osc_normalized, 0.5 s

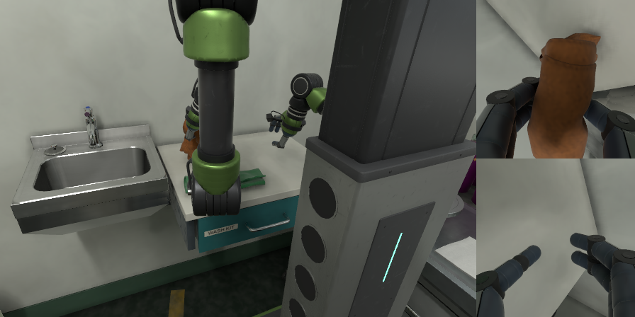R 418 -125 940, 72 0 -69, 66 -27 70, 34, tips 0 -26 146, 12 25 147, -12 25 147. L 506 135 960, 71 -17 -68, -37 74 -57, 12, tips 0 19 146, 12 -9 148, -12 -11 148. Base. Camera -397 396 1337, 81 -38 -46, -41 -91 4

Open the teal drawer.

[0.000, 0.000, 0.000, 0.000, 0.000, 0.000, 0.46, 0.000, 0.000, 0.000, 0.000, 0.000, 0.000, 0.000, 0.000, 0.000, -0.017, 0.005, 0.001, -0.026, -0.014, 0.028, 0.99, 0.000, 0.000, 0.000, 0.000, 0.000, 0.000, 0.000, 0.000, 0.000, 0.000, 0.000, 0.000]
